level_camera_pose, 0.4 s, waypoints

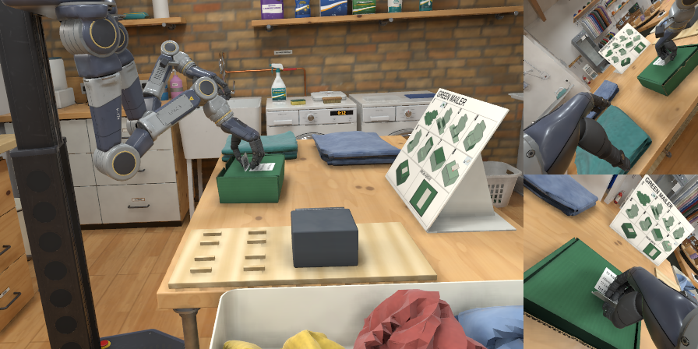R -58 337 1283, -2 100 0, 99 2 -10, 10, tips 16 36 121, 21 60 123, 4 62 123, -12 65 122, -28 68 109. L -191 200 1657, 23 97 -9, -90 25 37, 96, tips 15 12 123, 21 -105 124, 4 -106 125, -13 -107 122, -28 -105 102. Base. Camera 1283, -1 28 96, 100 5 0
R485584571498600500599502490010t500500500i500500500m500500500r500500500l500500500 L452550664523597491410525537096t500500500i500500500m500500500r500500500l500500500 B500500500

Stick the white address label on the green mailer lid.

R485585571497600500599503490030t493470503i500489497m500495499r500502500l500501500 Li500501500m500501500 B500500501
